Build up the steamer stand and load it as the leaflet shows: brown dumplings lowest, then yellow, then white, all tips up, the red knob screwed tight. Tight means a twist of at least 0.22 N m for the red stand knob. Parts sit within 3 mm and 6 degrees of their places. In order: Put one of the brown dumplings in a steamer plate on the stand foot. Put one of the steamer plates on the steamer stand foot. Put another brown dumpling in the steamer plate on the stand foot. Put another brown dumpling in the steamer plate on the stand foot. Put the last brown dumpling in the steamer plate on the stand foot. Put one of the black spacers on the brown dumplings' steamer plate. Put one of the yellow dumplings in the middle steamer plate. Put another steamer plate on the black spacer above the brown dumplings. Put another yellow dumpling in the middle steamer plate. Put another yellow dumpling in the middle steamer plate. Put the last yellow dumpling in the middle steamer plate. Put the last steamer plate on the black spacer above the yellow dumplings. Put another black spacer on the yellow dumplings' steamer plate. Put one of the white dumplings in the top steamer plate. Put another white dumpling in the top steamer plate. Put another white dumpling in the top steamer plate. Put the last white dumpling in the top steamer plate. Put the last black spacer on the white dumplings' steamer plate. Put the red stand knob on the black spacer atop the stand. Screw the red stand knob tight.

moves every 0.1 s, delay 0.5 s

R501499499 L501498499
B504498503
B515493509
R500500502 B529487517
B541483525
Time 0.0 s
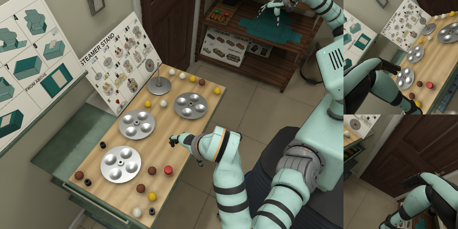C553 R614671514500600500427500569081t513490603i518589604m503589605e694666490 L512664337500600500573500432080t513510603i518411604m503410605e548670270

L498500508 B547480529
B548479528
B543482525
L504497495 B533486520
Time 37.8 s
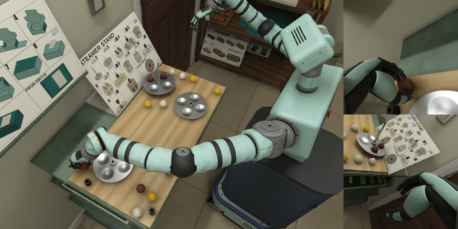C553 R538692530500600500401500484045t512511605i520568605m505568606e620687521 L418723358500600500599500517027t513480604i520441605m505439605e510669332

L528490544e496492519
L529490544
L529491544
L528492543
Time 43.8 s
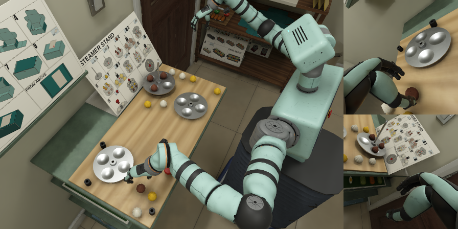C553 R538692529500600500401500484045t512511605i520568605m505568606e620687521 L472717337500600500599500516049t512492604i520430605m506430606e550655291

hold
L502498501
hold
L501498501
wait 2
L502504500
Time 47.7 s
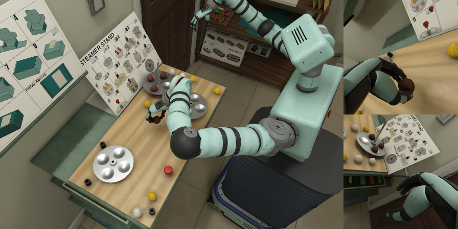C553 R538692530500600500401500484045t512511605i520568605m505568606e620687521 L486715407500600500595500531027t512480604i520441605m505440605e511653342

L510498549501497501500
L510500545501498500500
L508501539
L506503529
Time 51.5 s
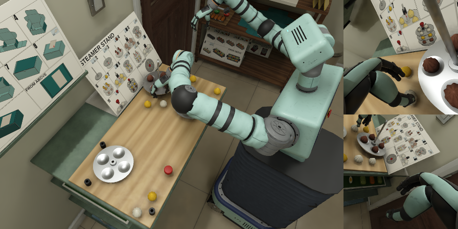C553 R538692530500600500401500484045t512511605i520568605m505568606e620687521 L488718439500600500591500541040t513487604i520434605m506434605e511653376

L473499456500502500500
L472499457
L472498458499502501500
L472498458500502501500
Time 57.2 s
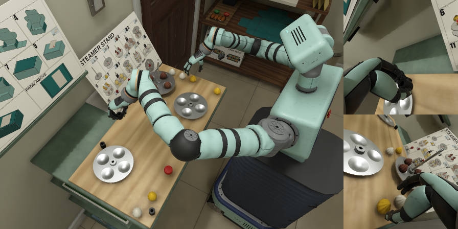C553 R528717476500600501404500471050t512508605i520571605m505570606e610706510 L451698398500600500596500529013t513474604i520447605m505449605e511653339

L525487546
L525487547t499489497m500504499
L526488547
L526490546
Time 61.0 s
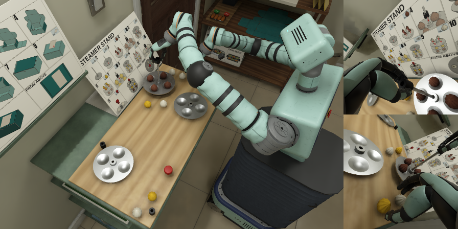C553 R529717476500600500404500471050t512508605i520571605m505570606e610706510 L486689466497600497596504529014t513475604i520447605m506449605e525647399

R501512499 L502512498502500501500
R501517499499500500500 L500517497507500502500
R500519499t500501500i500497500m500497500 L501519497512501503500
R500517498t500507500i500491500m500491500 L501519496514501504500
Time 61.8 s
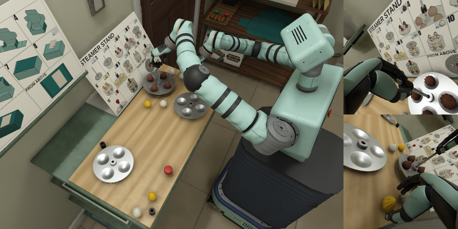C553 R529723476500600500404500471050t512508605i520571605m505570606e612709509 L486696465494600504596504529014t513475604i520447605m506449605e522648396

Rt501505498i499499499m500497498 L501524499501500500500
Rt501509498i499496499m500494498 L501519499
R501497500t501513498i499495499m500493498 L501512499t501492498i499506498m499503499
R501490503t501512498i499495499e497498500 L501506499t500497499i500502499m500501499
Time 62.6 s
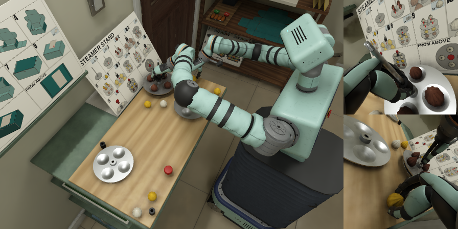C553 R529728476500600500404500471028t513518604i520558605m505558605e613713508 L486717465489596524596504529014t513475604i520447605m506449605e514657388

R499464535501505500500 L501497498t500506500i500495500m500492500
R498465538500505500500 L501492491t500507500i500492500m500490500
R498468539500505500500 L501486481t500501500i500499500m500496500
R498472537501505500500 L496484468500501500500t500504500i500495500m500495500
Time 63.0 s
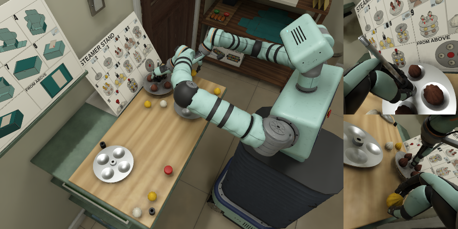C553 R528719482499600500404499472027t513518605i520558605m506557606e612709510 L486718465489596524596504529017t513476604i520446605m506448605e514658388

R498477534501504500500e495486500 L491486457499503500500t500506500i500494500m500494500
R499485527 L486489451499505499500
R499492519 L482493448498507499500
R500496509 L480496448498509498500e496501446
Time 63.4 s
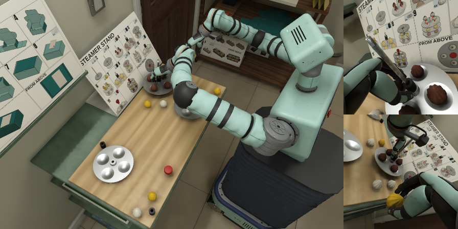C553 R527704498500600499402500479027t513518605i520557605m506557606e612698515 L486716463489596524596504529029t513482604i520439605m506440605e514657387

L479498449498510498500
R501498499 L479499450497511499500
L479500450497511499500
L478501450498511499500
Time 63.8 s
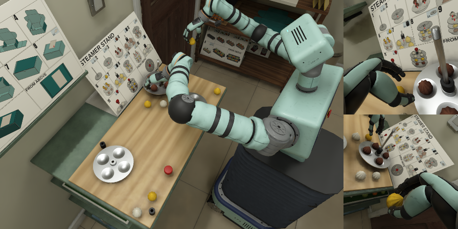C553 R526696513500600499401500483027t512518605i520557605m506557606e611690516 L480711441491597524598504521041t512487604i520434605m506434605e509653362

L478502451498512499500
L478502452497512499500
L478502451497512500500
L478502451498512500500
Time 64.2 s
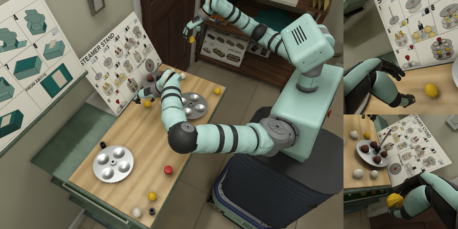C553 R526696513500600500401500483027t512518605i520557605m506557606e611690516 L470711419497598522600502505042t512488604i520433605m506433605e511655338

L478503451498511500500
L478503451497510500500
L478502452497510500500
L480502454498508500500
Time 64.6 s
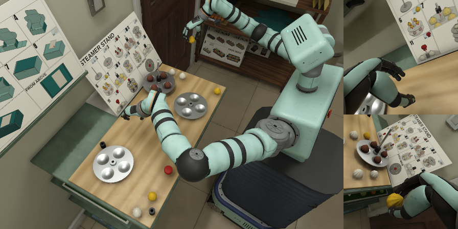C553 R526696513500600500401500483027t512518605i520557605m506557606e611690516 L461713400501598519599501489042t512488604i520433605m506433605e516657324

L482501457499506501500
L487499466499504501500
L491498477
L496498488
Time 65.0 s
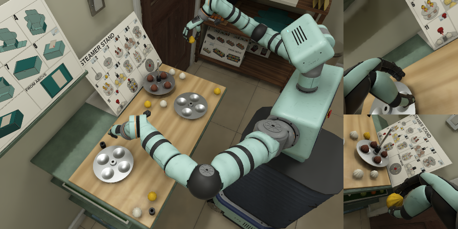C553 R526696513500600500401500483027t512518605i520557605m506557606e611690516 L451715378504599515596500473042t512488604i520433605m506433605e523658313

hold
hold
hold
hold
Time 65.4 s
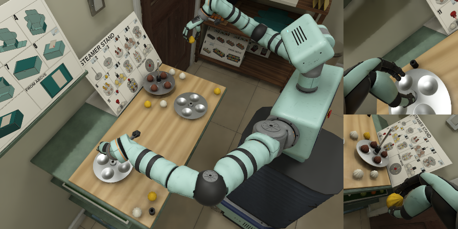C553 R526696513500600500401500483027t512518605i520557605m506557606e611690516 L443715362505599514594500465042t512488604i520433605m506433605e525658309

hold
R502498501 L502498502
hold
L502498501
hold
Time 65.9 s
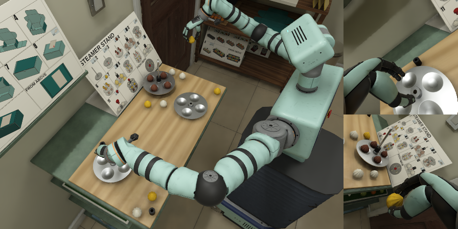C553 R526696513500600500401500483027t512518605i520557605m506557606e611690516 L443715360505599513594500465042t512488604i520433605m506433605e525658309

hold
L502505500
L502512500
L501517500
L501520500t500496500i500503500m500503500e493503507
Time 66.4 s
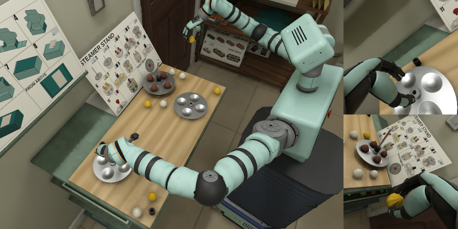C553 R526696514500600500401500483027t512518605i520557605m506557606e611689516 L443715360505599513594500465042t512488604i520433605m506433605e525658309

L501517500t500491500i500508500m500508500
L501510500t500487500i500512500m500512500
L502505500t500488500i500512500m500512500
Lt500497500i500504500m500503500
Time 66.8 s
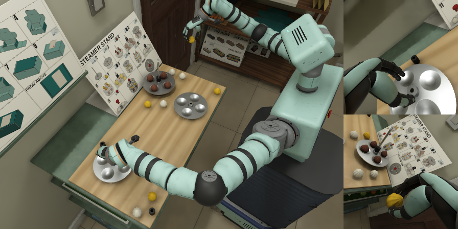C553 R526696514500600500401500483027t512518605i520557605m506557606e611689516 L443720360505599513594500465042t512488604i520433605m506433605e525659309

Lt501498499i499500499m500499499
Lt501492497i499502498m499502498
Lt502486495i499506498m499505497
hold
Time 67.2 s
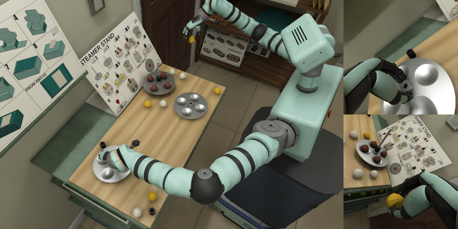C553 R526696514500600500401500483027t512518605i520557605m506557606e611689516 L443727360505599513594500465024t512479605i520442605m506442605e524660310

Lt501486496i499509498m500508498
L502495501t501487496
L502485501i498510498
L503474503t501486496
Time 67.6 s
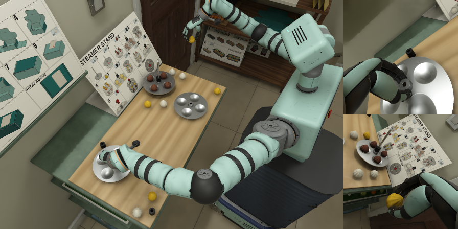C553 R526696514500600500401500483027t512518605i520557605m506557606e611689516 L443727360505599513594500465020t512476604i520443605m505444605e523660310

L505462508
L507454514
L510453521
R502499500 L512454528500501500500
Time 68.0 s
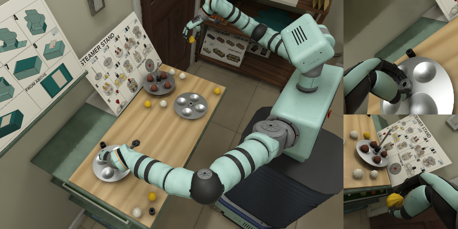C553 R526696514500600500401500483027t512518605i520557605m506557606e611689516 L443726360505599513594500465017t513475603i520444605m505445605e524660310

L514459534
L516464538500501500500
L518468541500502500500
L520471544
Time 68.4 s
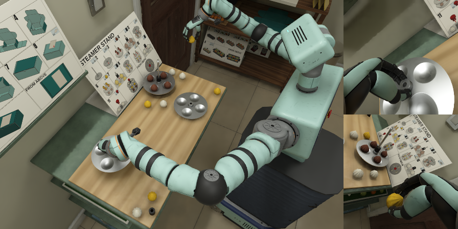C553 R526696514500600500401500483027t512518605i520557605m506557606e611689516 L445710364505599513594500465017t512476604i520445605m505446605e526657309

L520475545500502500500e487491524
L520479546500502500500e487490527
L520481547500502500500e487490530
L521483548500502500500
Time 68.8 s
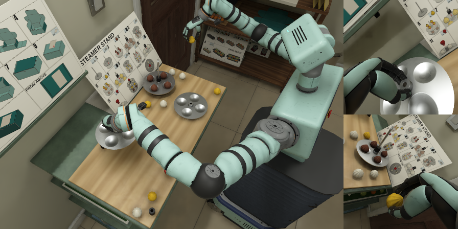C553 R526696514500600500401500483027t512518605i520557605m506557606e611690516 L450693380505599513593500464017t512476604i520445605m505446605e524654312

L521485549500502500500
L521488549500502500500
L521490548501502500500
L521491548501502500500
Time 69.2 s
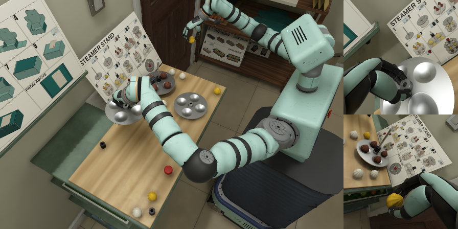C553 R526696513500600500401500483027t512518605i520557605m506557606e611690516 L459684400505599513592500461017t512475604i520445605m505446605e519651321

L521493549
L522495549500502500500
L522497549e500494545
L521498548501501501500e503494545
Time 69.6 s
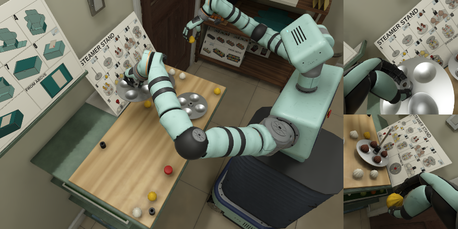C553 R526696514500600500401500483027t512518605i520557605m506557606e611690516 L467679422506599512591500459017t512475604i520445605m505446605e515647335

L520501545501501501500
L518503540
L513506530
L508507518
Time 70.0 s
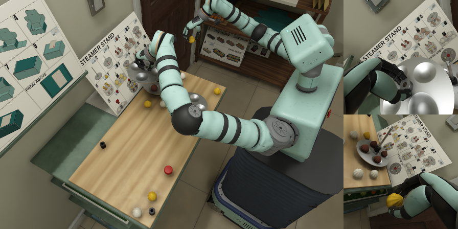C553 R526696514500600500401500483027t512518605i520557605m506557606e611690516 L477677446507599512590499456017t512475604i520445605m505446605e513643358

L504504507
hold
Lt500486496
L501498498
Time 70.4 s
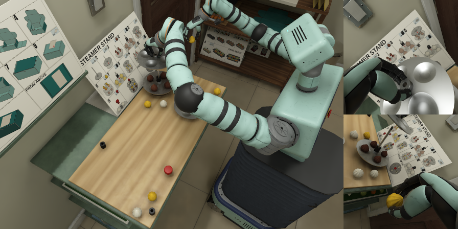C553 R526696514500600500401500483027t512518605i520557605m506557606e611690516 L484678463506599512589499455017t512475604i520445605m505446605e514642371

hold
hold
L500498498
L500498497
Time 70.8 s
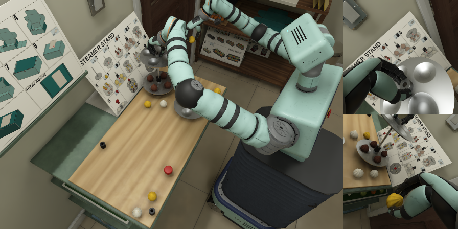C553 R526696514500600500401500483027t512518605i520557605m506557606e611690516 L486680466506599512589500455017t512475604i520445605m505446605e515643376

Rt500512497i500495498m499493497
hold
hold
Rt500509499i500497500m500495499 L502499499
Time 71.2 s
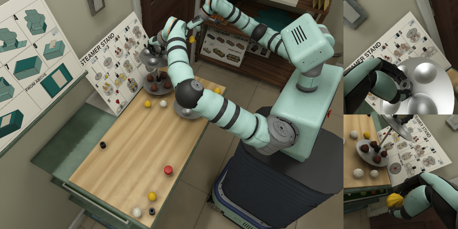C553 R526696514500600500401500483027t512518605i520557605m506557606e611690516 L485680466506599512589500455017t511476604i520445605m505446605e515643375

L502502498501500500500
L502503498
Ri499497499m500494498 L502503498502501501500
L502504498
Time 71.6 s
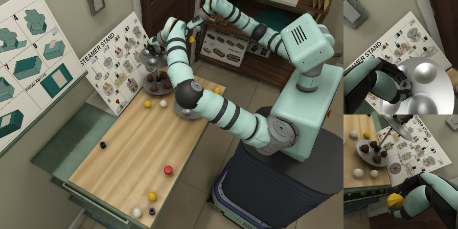C553 R526696514500600500401500483027t512518604i521557605m505557605e611690516 L485680466506599512589500455017t511476604i520445605m505446605e515643375

L501504498500500500500
L501504499
L501504499
L501503499
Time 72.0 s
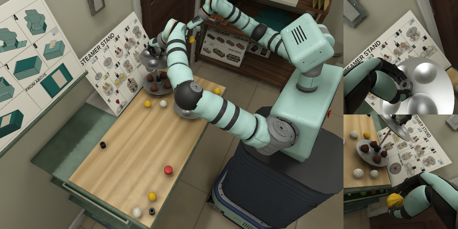C553 R526696514500600500401500483027t512518605i521557606m505557606e611690516 L486682466506599514589501455017t511476604i520445605m505446605e515644374

L501502499t503486496i499508497
L501502499
L501503499
L502503499
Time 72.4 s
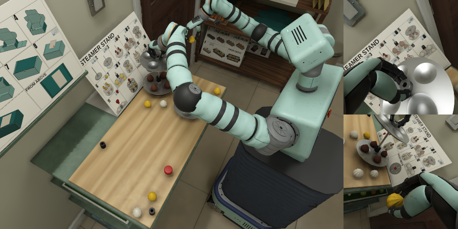C553 R526696514500600500401500483027t512518605i521557605m505557606e611690516 L486684465506599514589501455017t511476604i520445605m505446605e514645373

L502502499
L501500499
hold
hold
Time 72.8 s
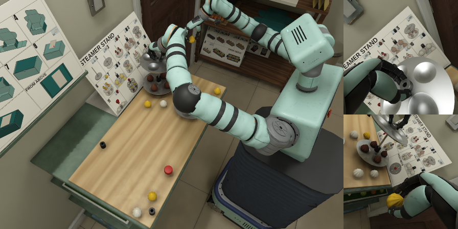C553 R526696514500600500401500483027t512518605i521557605m505557606e611690516 L486686465506599514589501455017t512476604i520445605m505446605e513646373

L501506499
L501516499501502500500
L501524498502504499500
L500529498504505498500
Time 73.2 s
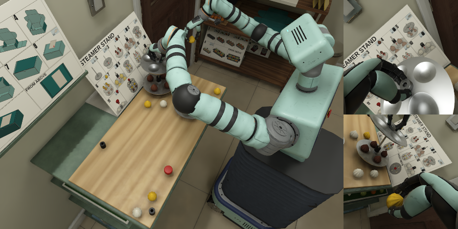C553 R526696514500600500401500483027t512518605i521557605m505557606e611690516 L486688465506599514589501455017t512476604i520445605m505446605e513646373

L500531498505505498500
L501529498504503498500
L501522499e497512500
L501514499
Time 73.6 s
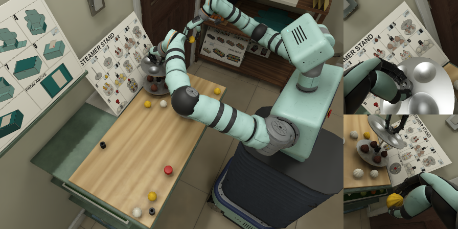C553 R526696514500600500401500483027t512518605i521557605m505557606e611690516 L486693465506599515588501453017t512476604i520445605m505446605e512648373

L502505499
L502500499
hold
hold
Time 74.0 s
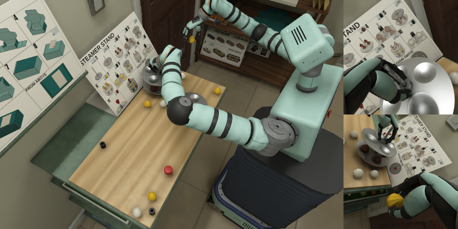C553 R526696514500600500401500483027t512518605i521557605m505557606e611690516 L485707465510597520586501448017t512476604i520445605m505446605e509656369

Rt500511498i499496499 L501498500500501500500
R500498498t500513497i499495499m500493497 Lt501489497i500506498m500505498
R495499492 Lt500496499i500502499m500502499
R488500485 L501499499t500501500i500499500m500499500
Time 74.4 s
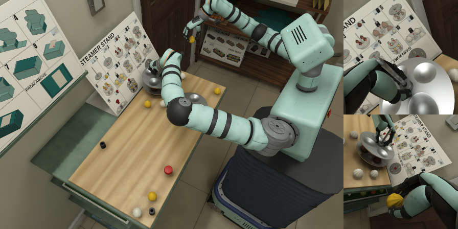C553 R526696514500600500401500483027t512518605i521557605m505557606e611690516 L486710465510597520586501448017t512476604i520445605m505446605e509658369

R479502476 Lt500501500i499499500
R472504468 Lt500502500i499498500m500498500
R468506464t501513497i499494499m500492497 Lt500502500i500498500m500497500
R467508463t501515497m500491497 L501497498t500506500i500494500m500493500
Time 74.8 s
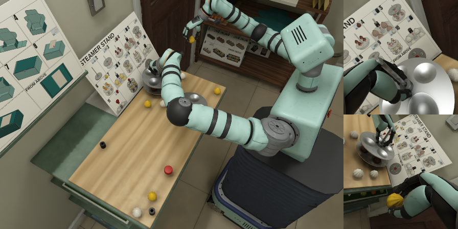C553 R526696513500600500401500483027t512518605i520557605m505557606e611689516 L485710465511597520585501448017t512476604i520445605m505446605e509658370

R466509462t501517496i499492498m500490496 L499492493t501508500i500492500m500491500
R466508462 L496486487500501500500
R469506463 L491486475497504502500t501505500
R472505467t501518496 L487489463494506504500
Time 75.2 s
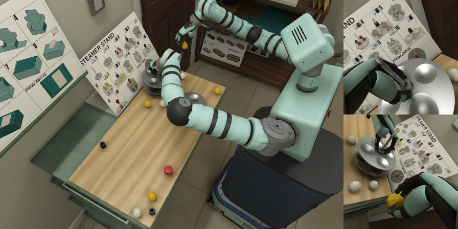C553 R515698502500600500401500483027t512518605i520557605m505557605e603689511 L485710465511597520585501448022t512478604i520443605m505444605e509658370

R479502475 L484497457492508505500t500506500i500495500m500494500
R487500483 L484505456491509505500
R494499492 L486514461491509505500
Rt501512497i499495498m500493497 L489520470492508505500
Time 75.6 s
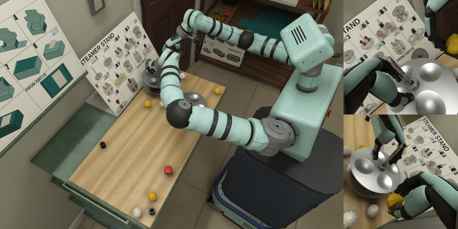C553 R500702486501600500401501483026t512518605i521557605m505557605e591687499 L484706461510598519584501446037t512485604i520435605m505436605e508657367

L494521482495505504500
Ri499495499 L499518492e499505498
Rm500493498 L500509497e499503502
L501501499
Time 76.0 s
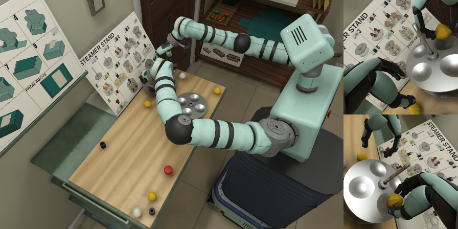C553 R491704476500600500401500483026t512518605i521557605m505557605e583683488 L476707442504600507577501436047t512490604i520431605m505431605e508656353

R502498499
hold
hold
hold
